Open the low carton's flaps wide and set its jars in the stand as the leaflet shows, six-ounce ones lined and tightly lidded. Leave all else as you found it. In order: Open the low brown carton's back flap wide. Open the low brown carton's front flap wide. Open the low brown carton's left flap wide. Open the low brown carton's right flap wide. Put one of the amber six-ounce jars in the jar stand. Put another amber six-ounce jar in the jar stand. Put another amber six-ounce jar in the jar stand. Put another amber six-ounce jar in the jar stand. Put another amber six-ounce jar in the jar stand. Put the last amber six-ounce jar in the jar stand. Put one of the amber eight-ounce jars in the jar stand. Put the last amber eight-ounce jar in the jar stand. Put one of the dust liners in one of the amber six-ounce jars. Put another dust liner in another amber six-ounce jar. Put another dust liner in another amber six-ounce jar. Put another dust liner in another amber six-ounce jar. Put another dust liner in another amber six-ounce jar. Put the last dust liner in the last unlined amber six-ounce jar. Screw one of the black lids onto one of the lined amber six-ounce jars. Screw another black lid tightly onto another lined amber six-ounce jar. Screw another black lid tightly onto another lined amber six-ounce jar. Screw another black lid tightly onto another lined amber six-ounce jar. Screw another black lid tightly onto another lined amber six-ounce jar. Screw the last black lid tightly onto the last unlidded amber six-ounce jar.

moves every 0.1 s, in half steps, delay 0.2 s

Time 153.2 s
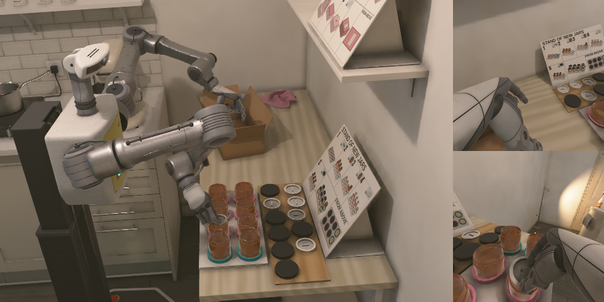C530 R478754576548587495513487402003t518537619i519565623m507546576r489545567e483655559 L493715689504594466401500488055t511498634i516400636m507453580r489456571e395648749

R502466498t499500502i500498500m499500502r500500501
R510448494498498500500t501510498i501491496m500501498r500501497
R522446491498496504500t501517495i502485493m500500496r500500497
R559466482501494514500t500500501i499504502m500500502r500500501
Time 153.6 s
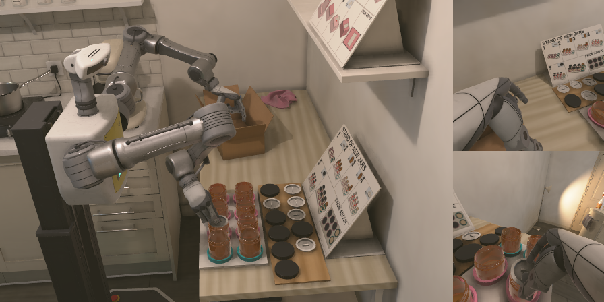C530 R479749576548588494514486402008t517532622i519565623m506547579r489543571e482650557 L493716689504594466401500488055t511498634i516400636m507453580r489456571e395648750

R601486470501490520500t499495502m500500502
R627496461501488524500i498510504m500500502
R635498461503486526500m500500501
R635498461503484526500e493498426
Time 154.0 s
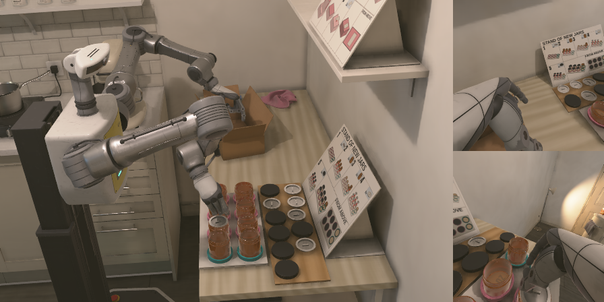C530 R490744573541591496519487403002t517537622i519564623m507547579r489544571e481643545 L493715689504594466401500488055t511498634i516400636m507453580r489456571e395648750

R635502461503484526500e498514444
R629518465501486524500e507536466
R625540465501486524500e515560483
R619558465501486522500
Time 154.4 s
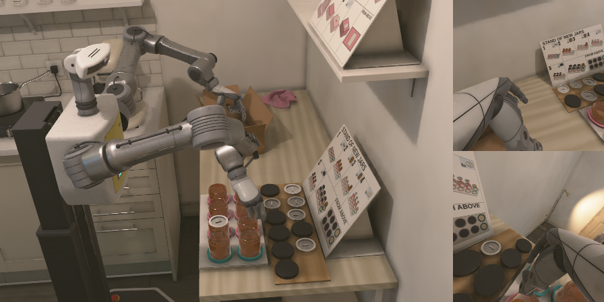C530 R521744565519598500531494405006t517535622i518567624m507547580r489544571e480644528 L493715689504594466401500488055t511498634i516400636m507453580r489456571e394648750

R609564468499488518500
R583554475499490514500
R555540484500492508500
R528520491
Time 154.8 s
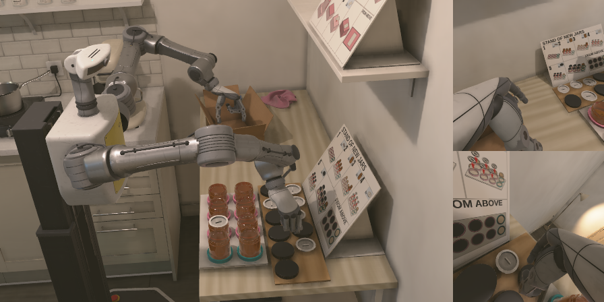C530 R544756559502600500540499408006t517535622i518567624m507547580r489544571e484660529 L493715689504594466401500488055t511498634i516400636m507453580r489456571e394648750

hold
hold
R498498498500500500500
hold
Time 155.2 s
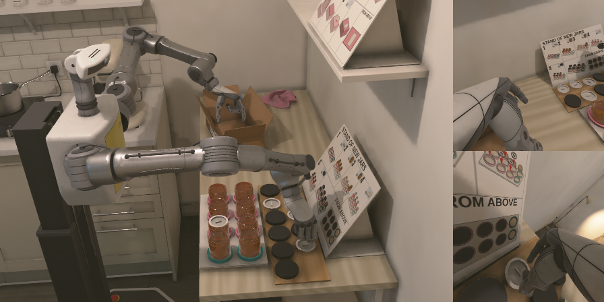C530 R550760558500600500542500409006t517535622i518567624m507547580r489544571e485663530 L493715689504594466401500488055t511498634i516400636m507453580r489456571e394648750

hold
hold
hold
R498512498
